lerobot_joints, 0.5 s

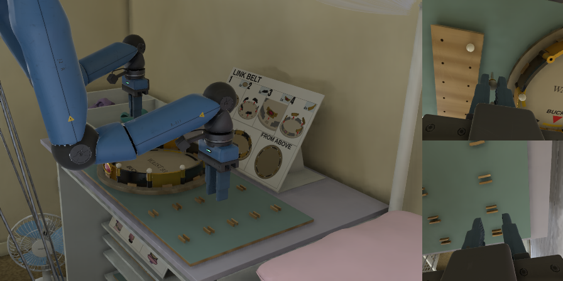R joints 11 2 107 0 -109 -11, 437 -286 112, 0 0 -100, 0 -100 0, 30. L joints 14 20 85 0 -105 -14, 539 332 121, 0 0 -100, 0 -100 0, 13. Torso joints 723. Base. Camera -214 -1191 648, 54 77 -34, 82 -57 2
{"right_j1.pos": 11.1, "right_j2.pos": 2.3, "right_j3.pos": 106.8, "right_j4.pos": 0.0, "right_j5.pos": -109.2, "right_j6.pos": -11.0, "right_grip.pos": 32, "left_j1.pos": 14.1, "left_j2.pos": 19.6, "left_j3.pos": 85.3, "left_j4.pos": -0.1, "left_j5.pos": -104.8, "left_j6.pos": -14.2, "left_grip.pos": 14, "t1.pos": 723.4, "forward.pos": 0.0, "left.pos": 0.0, "turn_left.pos": 0.0}

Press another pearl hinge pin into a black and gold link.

{"right_j1.pos": 11.1, "right_j2.pos": 2.3, "right_j3.pos": 106.9, "right_j4.pos": 0.1, "right_j5.pos": -109.2, "right_j6.pos": -11.0, "right_grip.pos": 32, "left_j1.pos": 2.9, "left_j2.pos": 23.4, "left_j3.pos": 79.4, "left_j4.pos": 0.1, "left_j5.pos": -102.6, "left_j6.pos": -2.9, "left_grip.pos": 0, "t1.pos": 723.5, "forward.pos": 0.0, "left.pos": 0.0, "turn_left.pos": 0.0}
